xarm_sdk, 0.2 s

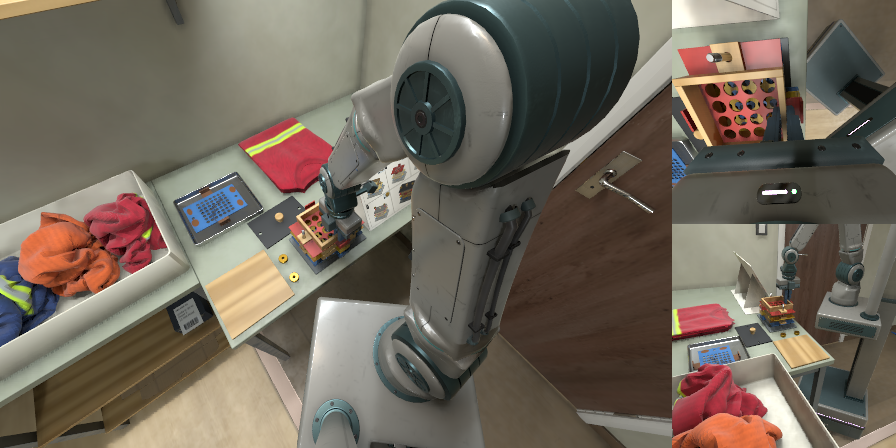R 336 182 112, 0 0 -100, -72 -69 0, 7. Base. Head 6 57. Camera -7 157 702, 54 5 -84, 10 -100 0
arm.set_servo_cartesian([336.4, 181.6, 111.8, 179.9, -0.2, -46.3])
arm.set_gripper_position(54)
base.move(0.0, 0.0, 0.0)
head.move(5.7, 57.3)

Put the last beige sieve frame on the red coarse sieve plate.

arm.set_servo_cartesian([336.3, 181.2, 108.9, 180.0, -0.2, -46.3])
arm.set_gripper_position(2)
